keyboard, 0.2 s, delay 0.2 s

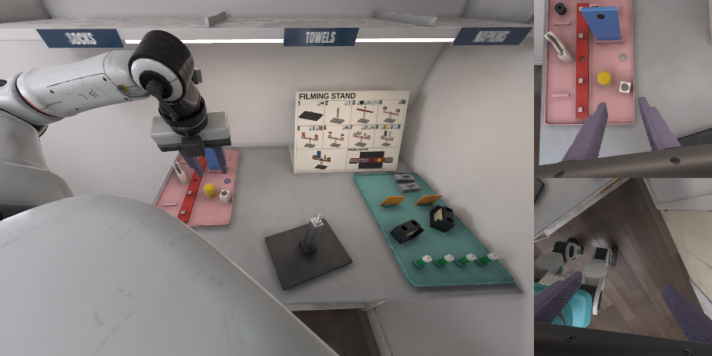R 338 251 -78, -11 98 -13, 80 1 -60, 128. L -141 307 339, -4 95 31, 99 -1 16, 50. Base. Head 38 45. Camera 1359, 0 71 71, 100 0 0

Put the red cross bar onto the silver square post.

L> a27 f16 w16 k1 e2
